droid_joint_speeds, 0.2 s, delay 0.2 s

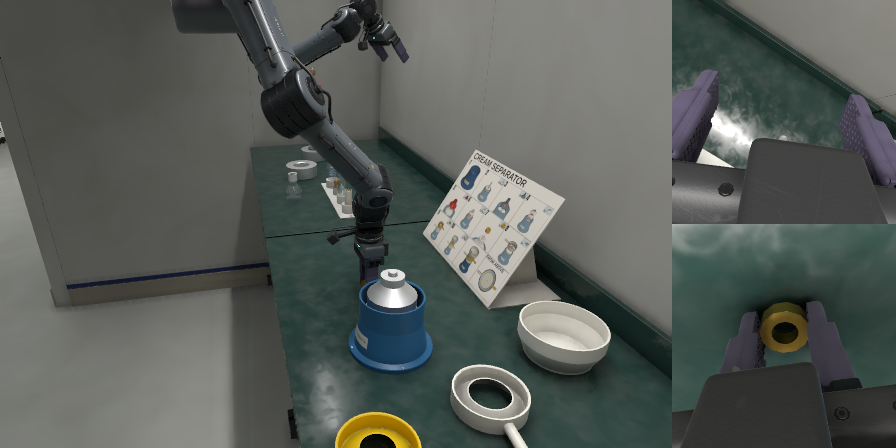R joints 14 40 -61 70 -39 -34 86, 306 -308 20, 0 0 -100, 3 -100 0, 34. L joints 16 22 -13 116 24 -94 14, 573 334 501, 61 25 -75, 40 -92 2, 94. Torso joints 767. Base. Camera 18 -1290 642, 19 89 -41, 98 -21 -2

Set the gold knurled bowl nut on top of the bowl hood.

[-0.05, 0.27, 0.20, 0.60, -0.41, -0.19, 0.38, 0.70, 0.00, 0.00, 0.00, 0.00, 0.00, 0.00, 0.00, 0.00, 0.000, 0.000, 0.000, 0.00]
